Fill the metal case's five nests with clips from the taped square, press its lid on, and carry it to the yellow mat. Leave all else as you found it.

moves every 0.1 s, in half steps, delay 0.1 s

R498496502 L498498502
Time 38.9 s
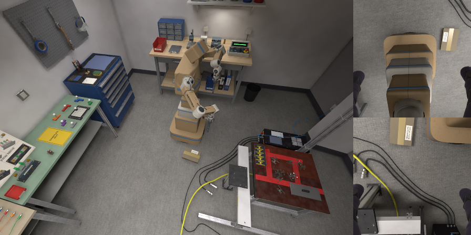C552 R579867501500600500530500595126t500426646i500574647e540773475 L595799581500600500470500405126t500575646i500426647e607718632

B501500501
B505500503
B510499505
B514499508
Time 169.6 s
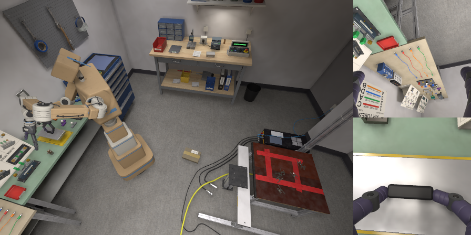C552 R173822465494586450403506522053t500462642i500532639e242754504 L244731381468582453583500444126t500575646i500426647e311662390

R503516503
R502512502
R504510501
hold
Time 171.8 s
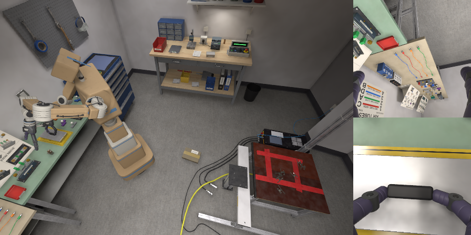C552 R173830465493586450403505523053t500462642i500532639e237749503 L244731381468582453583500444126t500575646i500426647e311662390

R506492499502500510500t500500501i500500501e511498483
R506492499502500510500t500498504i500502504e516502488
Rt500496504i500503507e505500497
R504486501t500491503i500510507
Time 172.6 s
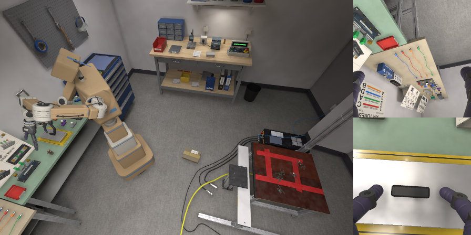C552 R173819466488586451403500523078t500452646i500547647e243750498 L244731381468582453583500444126t500575646i500426647e311662390

R541414530
R551420536
R553428538t500499500
R547446531e509546572
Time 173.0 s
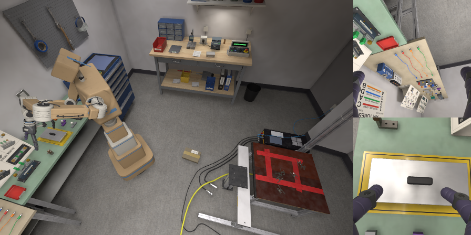C552 R182801472487587451403499523079t500452646i500547647e249761508 L244731380468582453583500444126t500575646i500426647e311662390

R535464521e506528548
R521480512e499510523
Re495500505
hold
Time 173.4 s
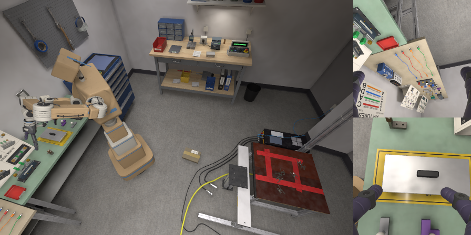C552 R187797475488587451403500523080t500451646i500547647e251765515 L244731381468582453583500444126t500575646i500426647e311662390

R502496502
hold
hold
hold
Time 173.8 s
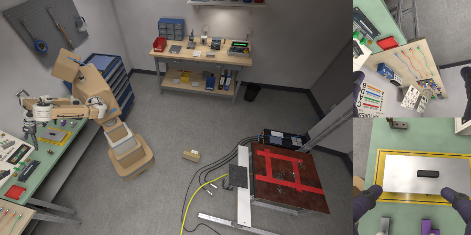C552 R187797475489587451403500522080t500451646i500547647e250765515 L244731381468582453583500444126t500575646i500426647e311662390

hold
hold
hold
hold
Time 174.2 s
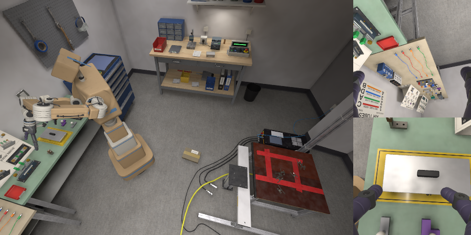C552 R187797475489587451403500522080t500451646i500547647e250765515 L244731381468582453583500444126t500575646i500426647e311662390

hold
hold
hold
hold
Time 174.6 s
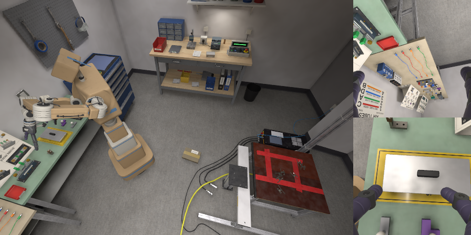C552 R187797475489587451403500522080t500451646i500547647e250765515 L244731381468582453583500444126t500575646i500426647e311662390

done
